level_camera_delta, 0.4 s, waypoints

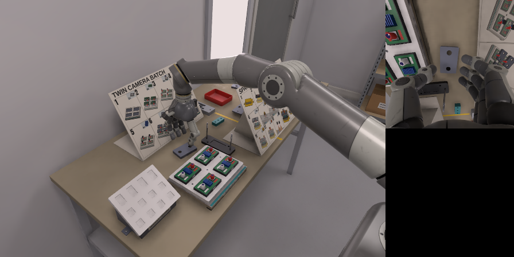R -36 658 855, 0 100 0, -66 0 75, 54, tips 0 -43 176, 30 35 178, 0 34 178, -30 35 178. Base. Camera 739, 0 59 81, 100 0 0

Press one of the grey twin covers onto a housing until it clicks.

R501510500500501500487t500511498i500494499m500495499r500494499 B500500500
